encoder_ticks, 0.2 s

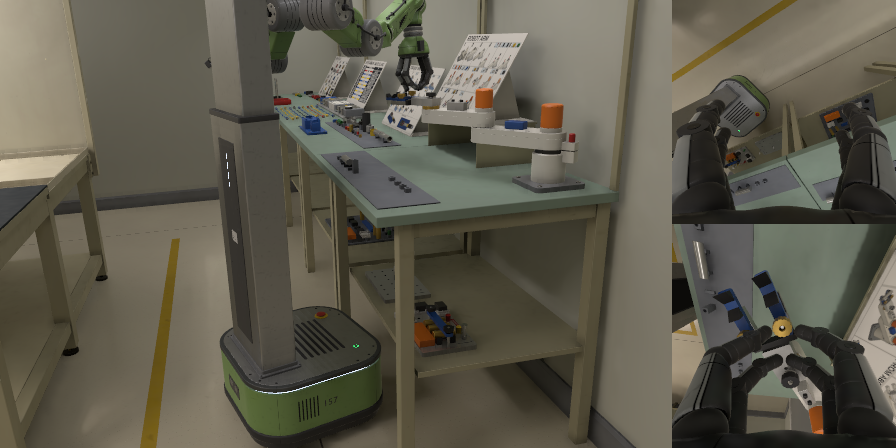R joints -28 -12 65 63 102 163 137, 442 -26 1030, -1 -9 -100, 100 -8 0, 24, tips 18 -20 147, 18 20 147, -18 9 143, -18 -9 143. L joints 100 -18 47 89 105 165 -128, 22 539 992, 0 0 -100, 68 73 0, 126, tips 18 74 147, 18 -74 147, -18 -74 147, -18 74 147. Torso joints 836. Base. Camera -643 -1604 1196, 42 85 -30, 89 -46 -4
1732,1910,2782,2763,3205,3906,3604,24,18,-20,147,18,20,147,-18,9,143,-18,-9,143,3185,1841,2582,3065,3242,3926,587,126,18,74,147,18,-74,147,-18,-74,147,-18,74,147,836,0,0,2048

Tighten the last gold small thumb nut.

1729,1899,2800,2754,3267,3830,3410,31,18,-24,146,18,24,147,-18,21,146,-18,-21,146,3185,1842,2582,3064,3242,3926,588,126,18,74,147,18,-74,147,-18,-74,147,-18,74,147,836,0,0,2048
